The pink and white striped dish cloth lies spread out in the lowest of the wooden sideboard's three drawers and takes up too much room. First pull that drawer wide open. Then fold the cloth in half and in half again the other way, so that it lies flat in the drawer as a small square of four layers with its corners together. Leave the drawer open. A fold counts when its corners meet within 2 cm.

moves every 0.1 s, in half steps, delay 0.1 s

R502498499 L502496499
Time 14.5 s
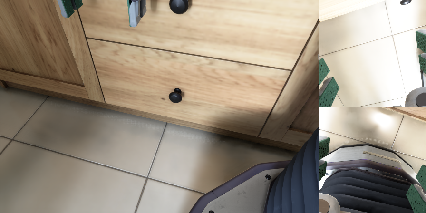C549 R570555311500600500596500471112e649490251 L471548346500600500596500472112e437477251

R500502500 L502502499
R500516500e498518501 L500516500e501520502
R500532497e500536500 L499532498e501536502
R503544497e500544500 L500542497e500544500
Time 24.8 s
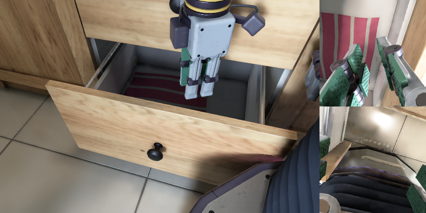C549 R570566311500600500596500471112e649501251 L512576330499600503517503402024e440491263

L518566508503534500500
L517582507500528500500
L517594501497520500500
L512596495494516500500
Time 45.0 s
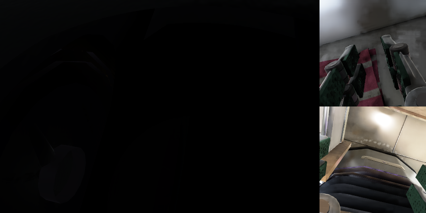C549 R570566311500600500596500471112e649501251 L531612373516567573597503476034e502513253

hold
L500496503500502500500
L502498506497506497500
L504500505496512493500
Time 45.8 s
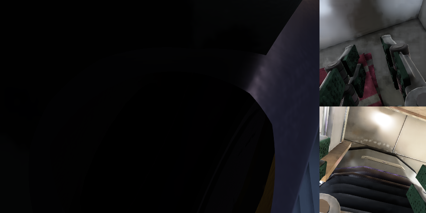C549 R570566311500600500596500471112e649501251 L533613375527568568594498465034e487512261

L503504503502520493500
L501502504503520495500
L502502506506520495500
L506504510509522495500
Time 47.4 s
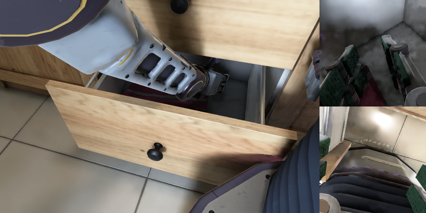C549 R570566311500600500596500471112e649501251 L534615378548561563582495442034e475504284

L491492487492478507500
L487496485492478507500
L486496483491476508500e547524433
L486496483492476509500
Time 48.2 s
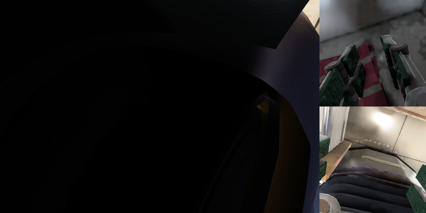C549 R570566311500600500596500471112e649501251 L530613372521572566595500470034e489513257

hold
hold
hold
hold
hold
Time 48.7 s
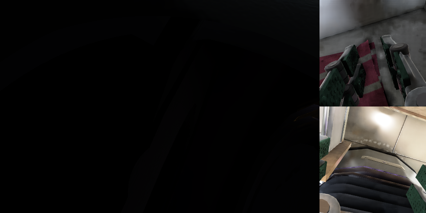C549 R570566311500600500596500471112e649501251 L530614372520572567596500472034e491513256

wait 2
L495504510500502500489
L490512519498504501500
L492516515
L497516503
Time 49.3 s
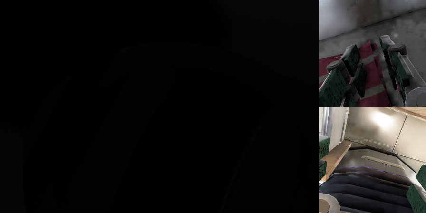C549 R570566311500600500596500471112e649501251 L529615374520572566596500471025e490513260

L500512497
L499508498
L500508497
L500508497497500500476
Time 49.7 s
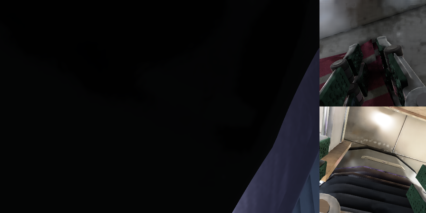C549 R570566311500600500596500471112e649501251 L528617375520572566595501470023e491512262

hold
hold
hold
hold
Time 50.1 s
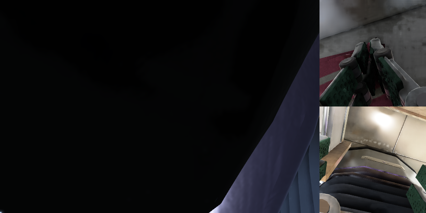C549 R570566311500600500596500471112e649501251 L528618376520573566595501470002e491512263

hold
L500504494
L490494495502498499500
L477480498
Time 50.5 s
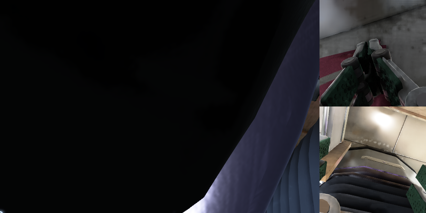C549 R570566311500600500596500471112e649501251 L528618375520573566596500470001e491512263

L456468507506498498500
L438468511507498499500
L425480512
L425486514
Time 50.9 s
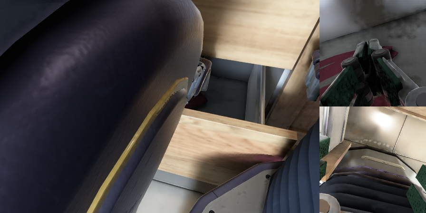C549 R570566311500600500596500471112e649501251 L517613377520570568596500472001e483512260

L437490512
L454492508
L476494505
L491496502
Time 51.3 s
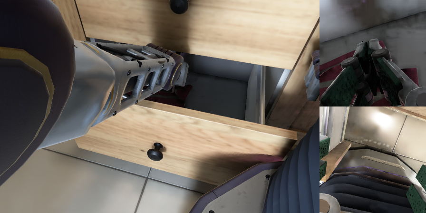C549 R570566311500600500596500471112e649501251 L505612379519570569596501472001e472508263

L499496498500500500500
hold
hold
hold
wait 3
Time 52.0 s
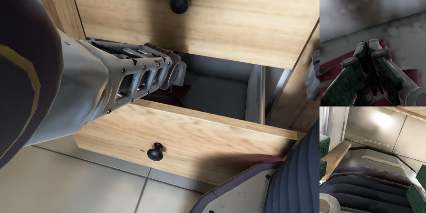C549 R570566311500600500596500471112e649501251 L504612379520570568596500472001e471508263

hold
hold
hold
hold
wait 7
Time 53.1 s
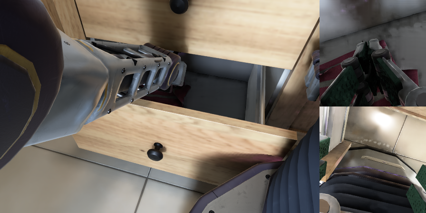C549 R570566311500600500596500471112e649501251 L504612379520570568596500472001e471508263

hold
hold
hold
hold
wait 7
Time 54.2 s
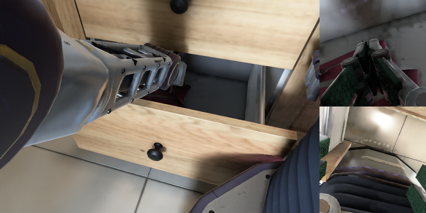C549 R570566311500600500596500471112e649501251 L504612379520570568596500472001e471508263

hold
hold
hold
hold
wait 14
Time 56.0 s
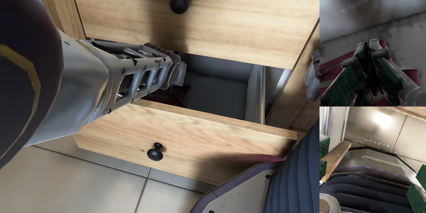C549 R570566311500600500596500471112e649501251 L504612379520570568596500472001e471508263

hold
hold
hold
hold
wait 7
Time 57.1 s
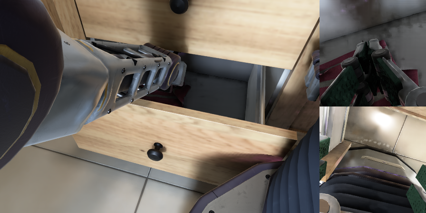C549 R570566311500600500596500471112e649501251 L504612379520570568596500472001e471508263

hold
hold
hold
hold
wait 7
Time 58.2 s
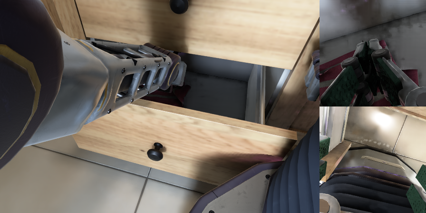C549 R570566311500600500596500471112e649501251 L504612379520570568596500472001e471508263

hold
hold
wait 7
L490496504500496500500
L477496507501488502500
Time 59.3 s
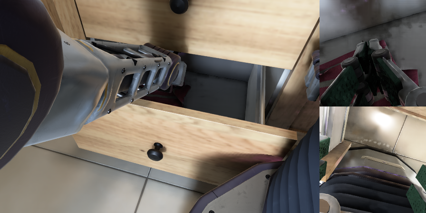C549 R570566311500600500596500471112e649501251 L504612379519570568596500472001e471508263

L463498509502482506500
L447500509505478512500
L434502509503478516500
L431506509501482520500
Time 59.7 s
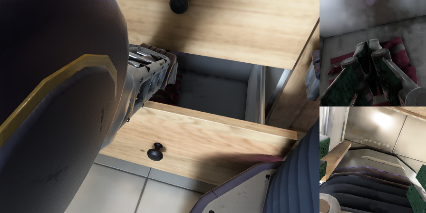C549 R570566311500600500596500471112e649501251 L495612381507569572599505485001e478510260

L434510512498494523500
L443514510493506522500
L457510511493510517500
L476506505495508512514
